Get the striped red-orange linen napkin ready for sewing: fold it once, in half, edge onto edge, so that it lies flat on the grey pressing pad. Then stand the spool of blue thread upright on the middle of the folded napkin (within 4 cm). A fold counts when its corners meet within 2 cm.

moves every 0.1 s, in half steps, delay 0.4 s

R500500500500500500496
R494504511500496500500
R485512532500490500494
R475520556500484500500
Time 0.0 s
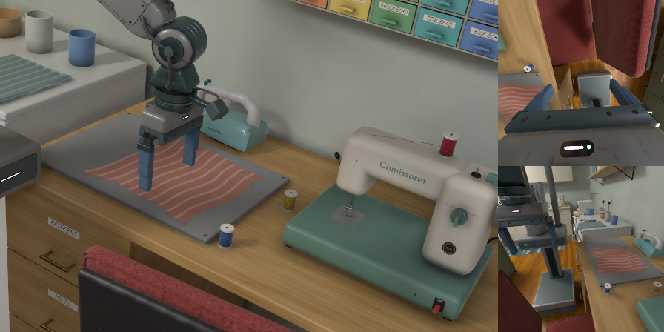C527 R485641516500600500446500416110e409544539

R466528575500478500492
R460534588500474500500
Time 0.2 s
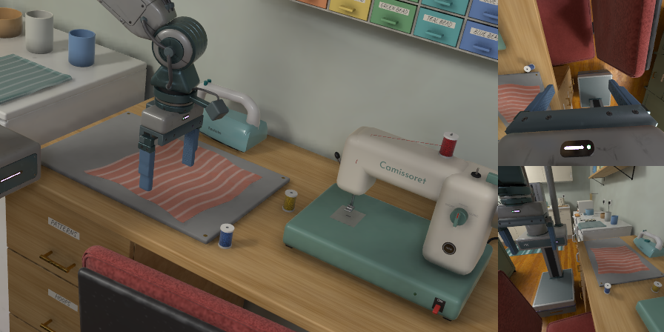C527 R485641517500600500447500415106e409544539

R456536594500474500493
R457536595500472500500
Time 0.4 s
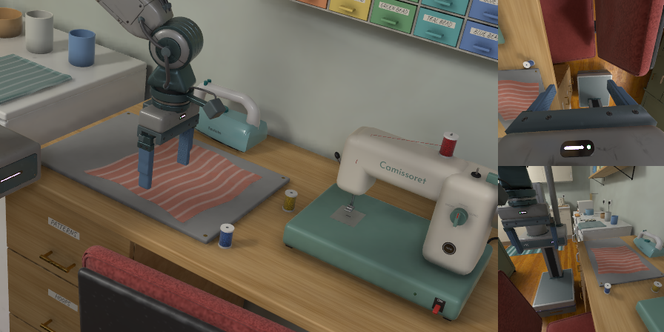C527 R483643521500600500451500413100e408543540

R457536595500472500492
R457536595500472500500
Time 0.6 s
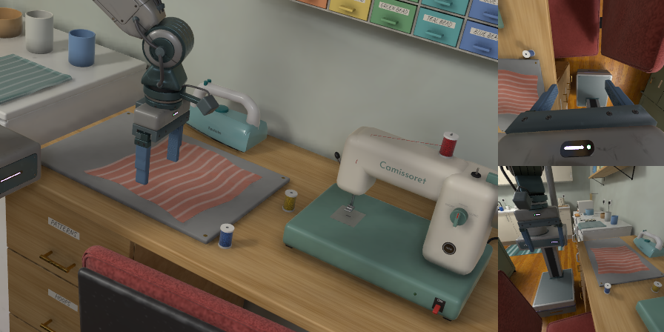C527 R479646530500600500459500409092e406542543

R457536595500472500493
R456536594501472502500
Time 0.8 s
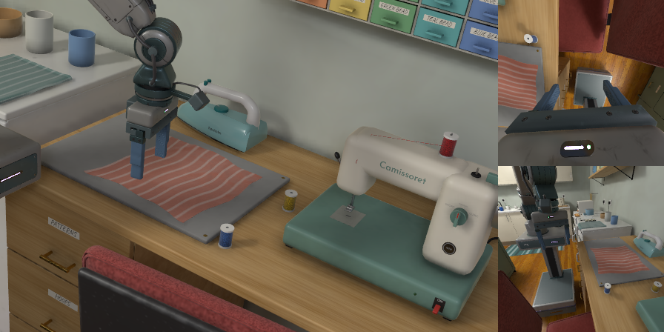C527 R474650540500600500468500405085e403540545

R456536594501474502492
R457536595502472499500
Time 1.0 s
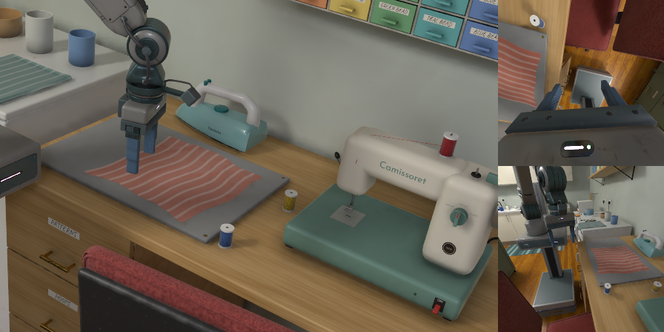C527 R470654551500600500479500402077e402539548

R457536595502472499493
R458536593500472500500
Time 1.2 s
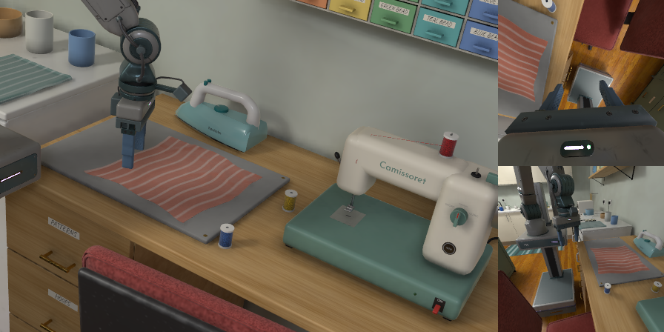C527 R465658561500600499489499401070e401539551

R457536595500472500493
R457536595501472502500
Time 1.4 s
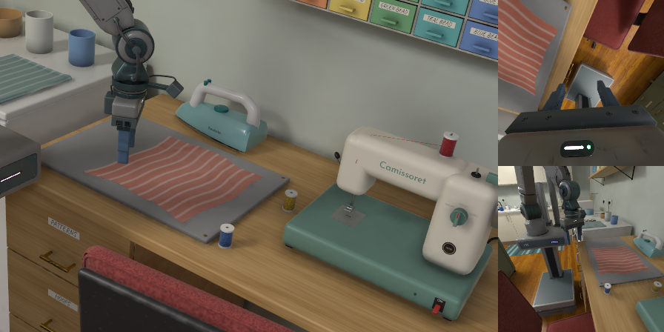C527 R460662572500600499499499400062e402539554

R456536594501472502492
R458538593502472499500
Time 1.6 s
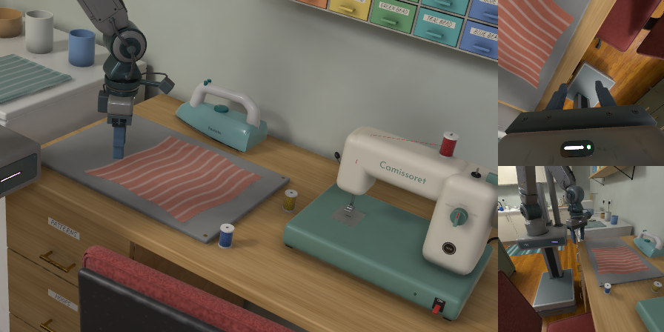C527 R455666582500600500510500401055e403540558

R457538595502472499491
R458544593500470500500
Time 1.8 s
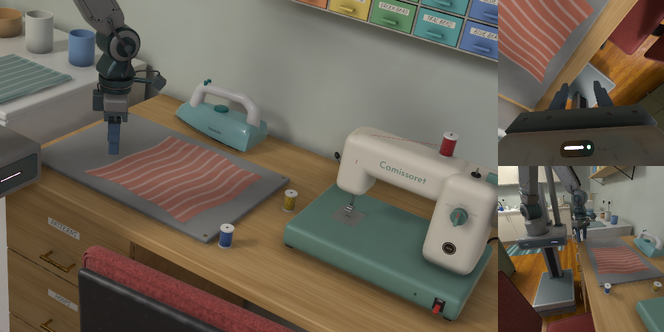C527 R451670593500600500521500402048e405542562

R462552587500468500500
R467564572500470500500
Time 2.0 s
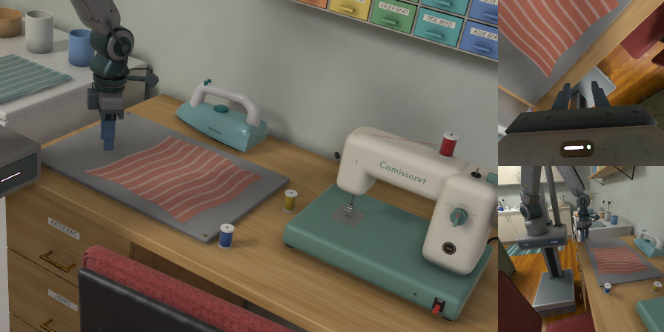C527 R446675603500600500531500405040e407544568

R475572556502472499500
R484568535502478499500
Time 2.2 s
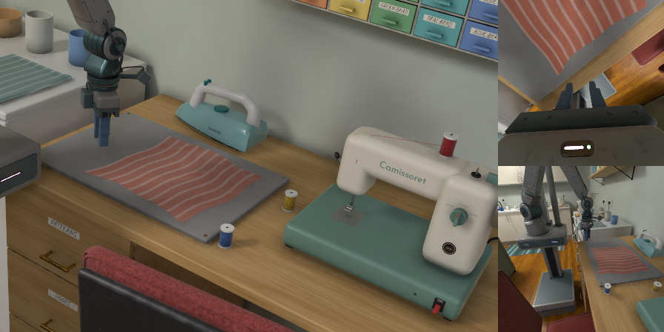C527 R441679614500600500542500409031e409546574

R492552516501484502500
R498532505500490500500
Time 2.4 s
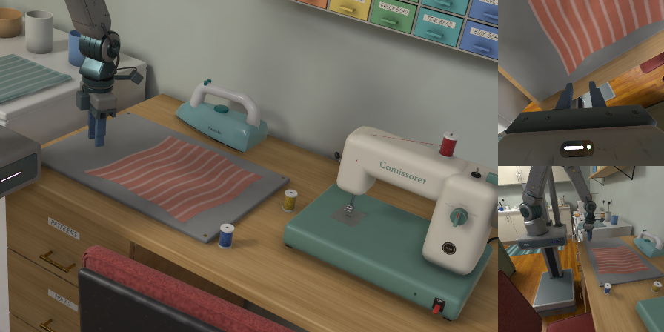C527 R437685623500600500552500415031e412550582

R500514500
hold
